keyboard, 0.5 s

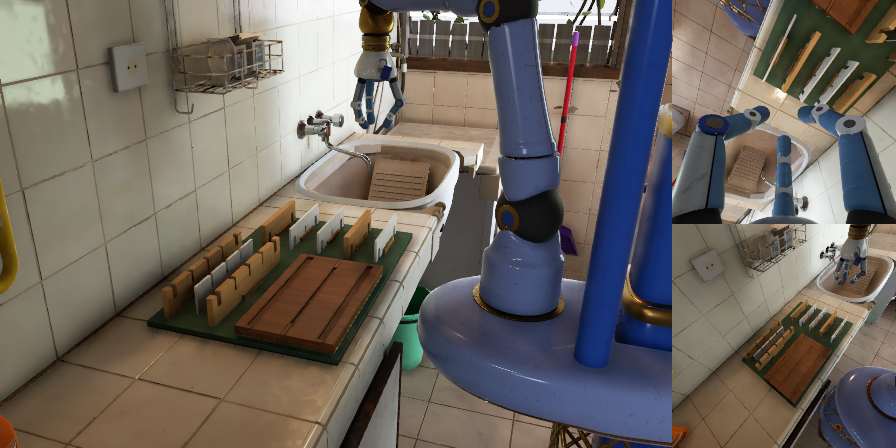R 82 307 1317, 0 100 0, -94 0 33, 37, tips 0 -27 146, 23 13 146, -23 13 146. Base. Camera 592, 0 38 92, 100 0 0

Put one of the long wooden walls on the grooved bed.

> a42 f30 s43
